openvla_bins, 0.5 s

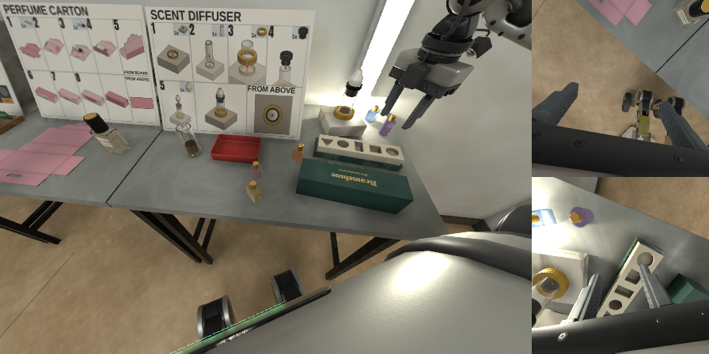R 309 -142 417, -1 63 78, 44 70 -56, 50. L -479 -74 176, 0 62 78, 94 -27 21, 110. Base. Head -20 52. Camera 346, 0 -62 -78

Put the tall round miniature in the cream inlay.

152 112 146 129 86 74 91 128 128 128 128 128 128 255 128 128 128 128 128
